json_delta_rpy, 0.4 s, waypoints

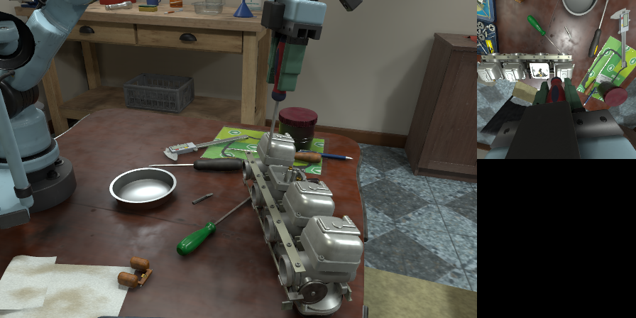R 392 -282 258, -12 2 -99, 18 98 0, 32. Camera 26 -741 424, 47 74 -48, 85 -52 3

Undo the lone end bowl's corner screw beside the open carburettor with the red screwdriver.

{"arm": {"position": {"x": 0.0, "y": -0.7, "z": -1.1}, "rotation": {"roll": 5.7, "pitch": -3.9, "yaw": 55.3}, "grip": 0.23}}
